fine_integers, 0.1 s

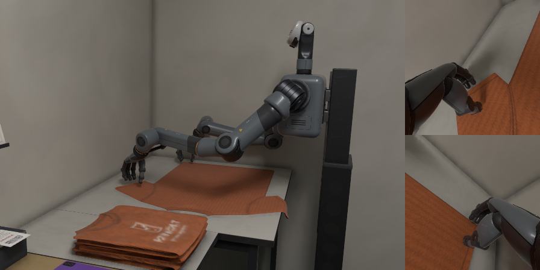R 644 -208 32, -2 -1 -100, 100 7 -2, 42, tips 17 19 124, 26 76 125, 6 78 125, -15 78 121. L 709 237 38, -1 -1 -100, -88 47 0, 46, tips 17 -16 124, 26 -78 125, 6 -78 125, -15 -79 121. Base. Camera -94 1738 550, 31 -93 -18, -95 -32 3
64442,-20777,3235,-21390,-22898,365,4222,1725,1854,12359,2621,7626,12460,560,7825,12450,-1541,7848,12101,70864,23669,3824,16145,-26842,13,4599,1660,-1555,12357,2635,-7776,12473,560,-7832,12467,-1544,-7880,12096,0,0,0

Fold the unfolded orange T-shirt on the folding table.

64458,-20774,2816,-21391,-22895,362,4595,1724,1538,12359,2628,7800,12460,560,7748,12448,-1579,7870,12099,70785,23701,3403,16151,-26839,16,4620,1636,-1560,12350,2627,-7795,12474,560,-7878,12462,-1569,-7858,12093,-1,0,2
